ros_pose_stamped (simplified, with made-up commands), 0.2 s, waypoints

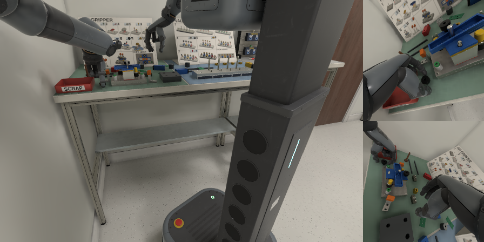R 509 -28 987, 0 0 -100, 88 47 0, 36, tips 17 20 124, 26 73 125, 6 73 125, -13 40 66. L 525 237 872, -1 0 -100, -99 16 1, 20, tips 17 -21 124, 26 -72 125, 6 -44 74, -13 -40 67. Base. Camera -278 454 1104, 68 -55 -48, -63 -78 1
right_pose: {position: {x: 0.5085, y: -0.0279, z: 0.9871}, orientation: {x: -0.516, y: -0.857, z: -0.001, w: 0.002}}
right_gripper: {position: 0.0364}
right_thumb: {thumb_x: 0.0167, thumb_y: 0.0204, thumb_z: 0.1239}
right_index: {index_x: 0.0259, index_y: 0.0732, index_z: 0.1246}
right_middle: {middle_x: 0.0056, middle_y: 0.0735, middle_z: 0.1247}
right_ring: {ring_x: -0.0131, ring_y: 0.0398, ring_z: 0.0661}
left_pose: {position: {x: 0.5248, y: 0.2369, z: 0.8719}, orientation: {x: 0.648, y: -0.761, z: -0.003, w: 0.003}}
left_gripper: {position: 0.0202}
left_thumb: {thumb_x: 0.0170, thumb_y: -0.0209, thumb_z: 0.1236}
left_index: {index_x: 0.0258, index_y: -0.0715, index_z: 0.1248}
left_middle: {middle_x: 0.0056, middle_y: -0.0437, middle_z: 0.0745}
left_ring: {ring_x: -0.0131, ring_y: -0.0401, ring_z: 0.0666}
base: {forward: 0.0000, left: 0.0000, turn_left: 0.000}

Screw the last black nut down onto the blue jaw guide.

right_pose: {position: {x: 0.5088, y: -0.0284, z: 0.9873}, orientation: {x: -0.518, y: -0.855, z: -0.005, w: 0.001}}
right_gripper: {position: 0.0375}
right_thumb: {thumb_x: 0.0167, thumb_y: 0.0206, thumb_z: 0.1239}
right_index: {index_x: 0.0257, index_y: 0.0733, index_z: 0.1246}
right_middle: {middle_x: 0.0056, middle_y: 0.0735, middle_z: 0.1249}
right_ring: {ring_x: -0.0132, ring_y: 0.0398, ring_z: 0.0658}
left_pose: {position: {x: 0.5248, y: 0.2371, z: 0.8720}, orientation: {x: 0.644, y: -0.765, z: 0.001, w: 0.003}}
left_gripper: {position: 0.0055}
left_thumb: {thumb_x: 0.0169, thumb_y: -0.0298, thumb_z: 0.1235}
left_index: {index_x: 0.0248, index_y: -0.0629, index_z: 0.1248}
left_middle: {middle_x: 0.0056, middle_y: -0.0440, middle_z: 0.0743}
left_ring: {ring_x: -0.0132, ring_y: -0.0401, ring_z: 0.0663}
